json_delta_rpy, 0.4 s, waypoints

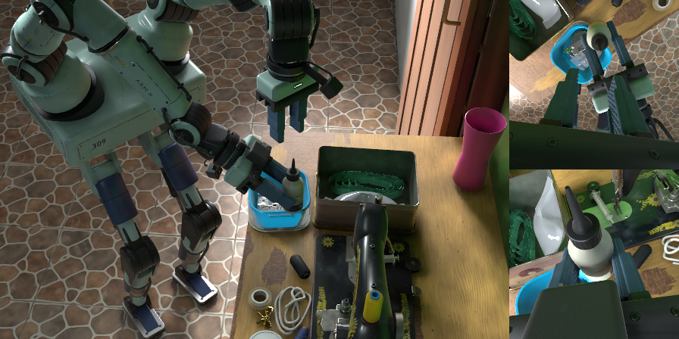R 503 44 131, 69 48 -54, 57 -82 0, 37. L 482 51 271, 0 0 -100, -2 -100 0, 34. Camera 1147 -531 1041, -57 43 -70, 62 78 -2

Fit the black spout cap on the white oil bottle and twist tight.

{"right": {"position": {"x": 103.6, "y": -22.0, "z": -43.8}, "rotation": {"roll": -0.1, "pitch": 0.2, "yaw": -0.5}, "grip": 0.28}, "left": {"position": {"x": -0.1, "y": 0.0, "z": -0.1}, "rotation": {"roll": 0.1, "pitch": 0.0, "yaw": -0.3}}}
